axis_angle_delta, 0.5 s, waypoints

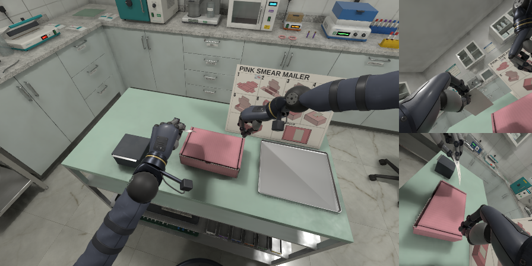R 562 -172 1014, 1 1 -100, 53 85 1, 0, tips 15 48 122, 24 49 125, 5 48 123, -10 43 56, -22 42 51. L 522 64 1074, 79 -22 -58, -56 15 -82, 0, tips 15 -44 123, 24 -55 125, 7 -54 125, -10 -43 56, -22 -42 51. Base. Head 0 49. Camera 128 0 1515, 66 0 -75, 0 -100 0

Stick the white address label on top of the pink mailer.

right position: 0.0 0.0 0.0; thumb: 0.6 3.1 -2.1; index: -0.6 -1.9 -1.0; middle: -0.1 -1.6 -1.0; ring: 0.0 0.0 0.0; little: 0.1 -0.1 0.1
left position: 3.0 -13.1 -1.5; rotation: 0.07 0.04 -1.00 1.3; thumb: 0.2 -1.2 -0.5; index: -0.2 0.7 -0.3; middle: -0.1 0.7 -0.4; ring: 0.0 0.0 0.0; little: 0.0 0.0 0.0
base: 0.0 0.0 0.0
head: 0.1 -0.1
